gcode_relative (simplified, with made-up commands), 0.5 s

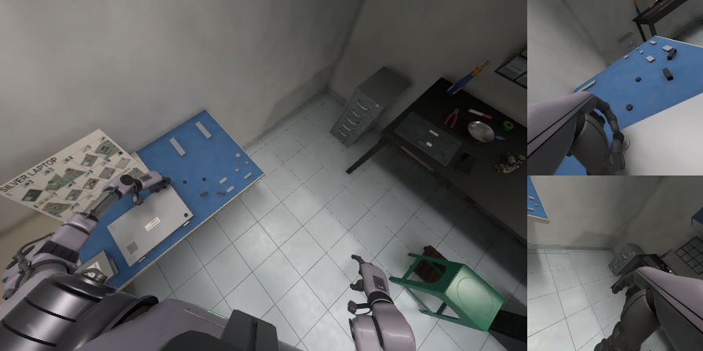R 231 -331 978, 0 0 -100, 100 0 0, 56, tips 15 -2 124, 25 95 126, 5 44 74, -11 40 66, -27 38 60. L 311 587 849, 2 -1 -100, -95 30 -2, 5, tips 15 -31 109, 22 -56 110, 5 -45 63, -12 -42 56, -28 -40 51. Base. Head 19 69. Camera 213 18 1710, 34 12 -93, 32 -95 0

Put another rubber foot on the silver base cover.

T2 G91 G1 X-1.4 Y1.1 Z-10.9 A0.3 B0.5 C0.0 S0.0
